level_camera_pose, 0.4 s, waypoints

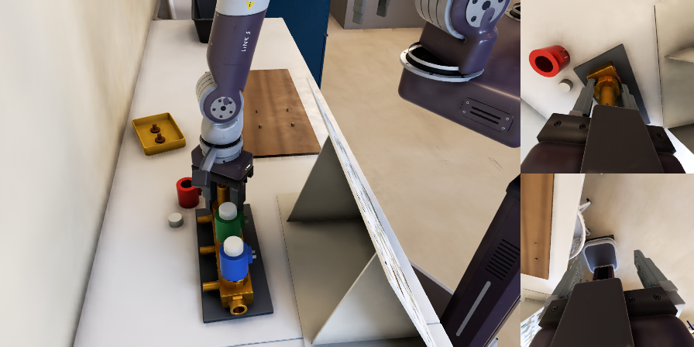R 311 355 1150, 0 100 0, 77 0 64, 94. L -56 516 547, 0 100 0, 89 0 -45, 45. Base. Camera 571, 1 63 78, 100 -2 0
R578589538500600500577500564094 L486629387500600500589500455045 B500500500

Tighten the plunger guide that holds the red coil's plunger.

L486629387500600500590500457058
